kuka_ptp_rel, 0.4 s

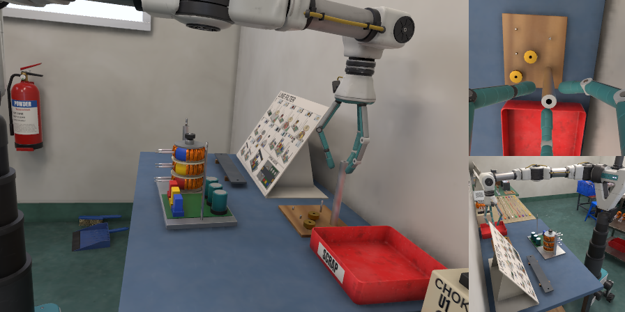R joints 89 36 -92 27 -89 87 -144, 713 -433 157, 0 0 -100, 71 -70 0, 34, tips 0 -23 200, 20 12 199, -20 12 199. Torso joints 411. Base. Camera 97 -971 373, 50 82 -27, 86 -50 9

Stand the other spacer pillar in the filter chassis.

PTP_REL {A1 -0.08, A2 -0.07, A3 0.01, A4 -0.20, A5 0.01, A6 -0.06, A7 -0.14}
GRIP(0.0)
SET_thumb({thumb_x 0.0, thumb_y 10.0, thumb_z 0.0})
SET_index({index_x -10.0, index_y -5.7, index_z 0.0})
SET_middle({middle_x 10.0, middle_y -5.6, middle_z 0.0})
